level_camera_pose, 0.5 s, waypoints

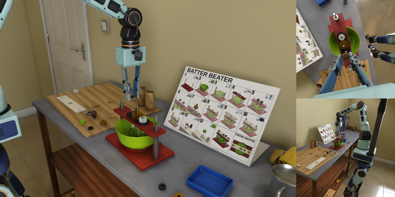R -62 338 840, 0 100 0, -79 0 -61, 26. Base. Camera 559, 0 39 92, 100 0 0
R485584460500600500421500439026 B500500500

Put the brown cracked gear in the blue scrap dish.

R497581448499600501403499475001
